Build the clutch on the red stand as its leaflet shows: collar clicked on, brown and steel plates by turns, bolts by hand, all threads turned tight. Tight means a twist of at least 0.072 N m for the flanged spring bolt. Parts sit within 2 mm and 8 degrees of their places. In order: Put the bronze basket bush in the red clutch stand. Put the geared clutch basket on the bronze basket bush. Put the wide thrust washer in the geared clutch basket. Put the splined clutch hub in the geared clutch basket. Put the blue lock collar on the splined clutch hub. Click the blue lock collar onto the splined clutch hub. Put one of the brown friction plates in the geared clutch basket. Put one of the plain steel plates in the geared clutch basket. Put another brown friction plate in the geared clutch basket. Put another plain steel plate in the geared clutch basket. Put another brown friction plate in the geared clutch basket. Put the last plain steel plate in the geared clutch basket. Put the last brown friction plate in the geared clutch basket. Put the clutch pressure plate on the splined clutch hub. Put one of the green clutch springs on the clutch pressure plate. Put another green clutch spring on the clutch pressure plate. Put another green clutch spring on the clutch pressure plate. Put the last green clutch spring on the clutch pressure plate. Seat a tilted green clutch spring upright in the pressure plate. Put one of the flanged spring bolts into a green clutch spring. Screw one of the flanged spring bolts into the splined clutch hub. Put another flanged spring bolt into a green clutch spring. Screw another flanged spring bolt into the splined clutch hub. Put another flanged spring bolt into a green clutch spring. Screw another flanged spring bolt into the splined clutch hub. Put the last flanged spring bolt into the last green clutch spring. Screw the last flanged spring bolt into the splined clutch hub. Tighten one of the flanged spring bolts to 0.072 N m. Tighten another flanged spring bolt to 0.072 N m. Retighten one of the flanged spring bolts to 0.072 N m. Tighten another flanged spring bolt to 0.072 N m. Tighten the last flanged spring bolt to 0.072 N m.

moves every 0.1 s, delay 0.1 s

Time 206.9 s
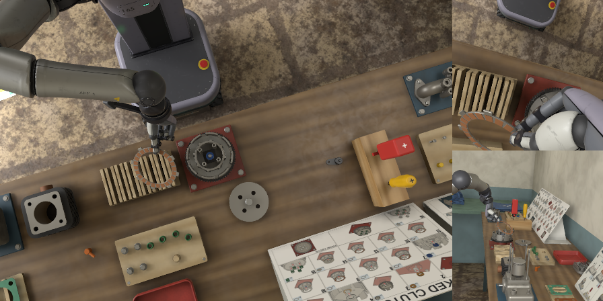C583 R459733279485552416529584546000t512533605i514544606m506537554r492535549e391671310

R525510513483485507500
R525513513483484506500
R524516512482484505500
R524519512482484505500t503510497i502492497r500501499e536501502
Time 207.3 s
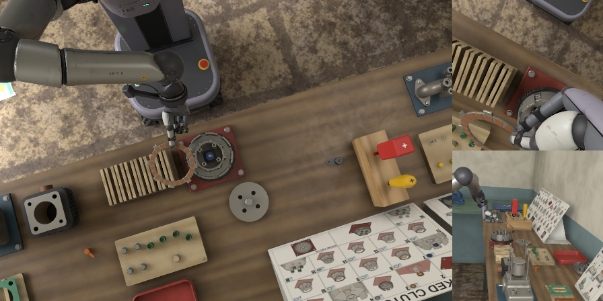C583 R468735282497532405514594531000t512533605i514544606m506537554r492535549e403668311

R524521512482484504500e537505501
R524523512482484503500e539509501
R523524511482484502500e540511502
R523526511482484502500e541515503
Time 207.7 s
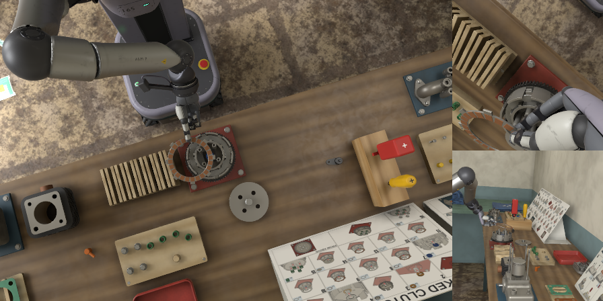C583 R477742286514511402505599512000t513534605i515545606m506537554r492536548e415669312

R519521509485486502500e534514503
R512513506
hold
R501501501499499500500
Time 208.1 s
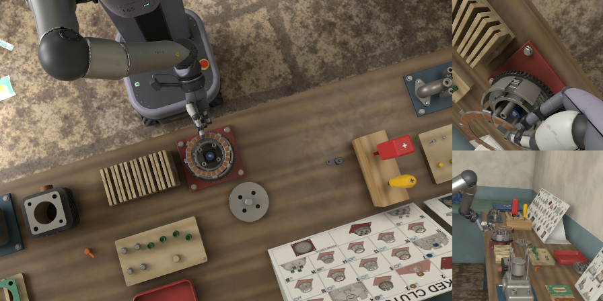C583 R484748289530494405502600494000t513534605i515545606m506537554r492536548e427674313

hold
hold
hold
hold
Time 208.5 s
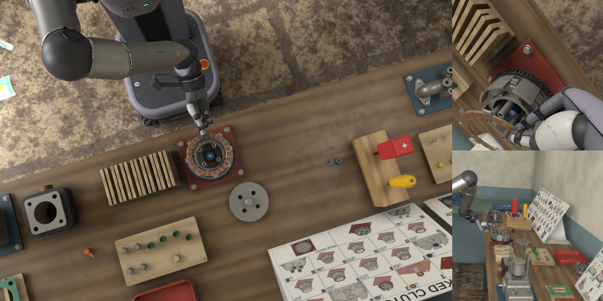C583 R484749289531493405502600494000t513534605i515545606m506537554r492536548e428674313

R499499500
R498499500
hold
hold
hold
